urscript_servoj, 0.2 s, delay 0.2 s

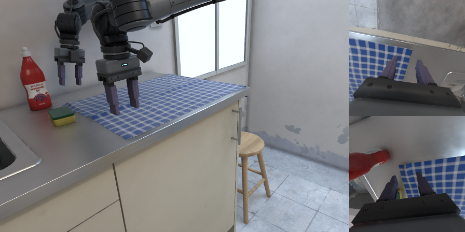R joints 30 7 -49 62 -49 -55 -41, 485 -3 997, 15 14 -98, -70 -68 -21, 51. L joints -28 2 21 109 -63 -76 -1, 221 316 998, 0 0 -100, 71 70 0, 50. Torso joints 755. Base. Camera 87 907 1203, 2 -93 -38, -100 1 -7
servoj([0.5266, 0.1137, -0.8576, 1.0798, -0.8581, -0.9538, -0.7207]) # right
rq_move(118) # right
servoj([-0.4871, 0.0426, 0.3738, 1.9061, -1.1050, -1.3347, -0.0136]) # left
rq_move(120) # left
set_torso([0.755])
set_base([0.000, 0.000, 0.0000])

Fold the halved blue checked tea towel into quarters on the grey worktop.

servoj([0.5224, 0.1152, -0.8586, 1.0847, -0.8587, -0.9551, -0.7185]) # right
rq_move(120) # right
servoj([-0.4927, 0.0437, 0.3729, 1.9080, -1.1033, -1.3324, -0.0136]) # left
set_base([-0.004, -0.002, 0.0021])
